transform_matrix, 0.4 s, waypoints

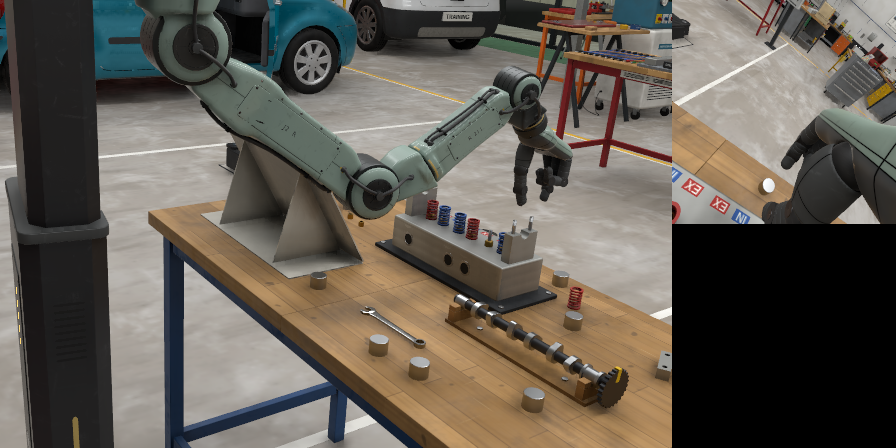R 815 35 1060, -1 0 -100, 98 18 -1, 29, tips 19 23 148, 20 90 150, 8 52 89, -13 48 80. Base. Camera -233 -1195 1549, 41 84 -35, 91 -42 7
matrix: -0.180 0.984 -0.012 0.815 0.984 0.180 0.000 0.035 0.002 -0.011 -1.000 1.060; gripper: 0.029; thumb: 0.019 0.023 0.148; index: 0.020 0.090 0.150; middle: 0.008 0.052 0.089; ring: -0.013 0.048 0.080
base: 0.000 0.000 0.000

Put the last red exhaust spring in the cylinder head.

matrix: -0.125 0.992 0.003 0.853 0.992 0.125 -0.001 -0.056 -0.001 0.002 -1.000 1.025; ring: -0.013 0.048 0.079
